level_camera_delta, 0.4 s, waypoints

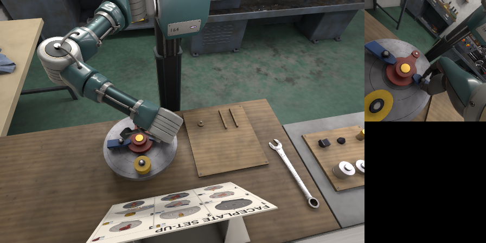R -74 627 391, 0 100 0, -27 0 96, 5, tips 15 32 124, 15 62 126, 6 43 74, -10 41 66, -21 39 59. Base. Camera 734, 2 82 58, 100 -2 0

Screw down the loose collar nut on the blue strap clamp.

R499500500499597501495t502511496i502488496m500500496r500500496l501500495
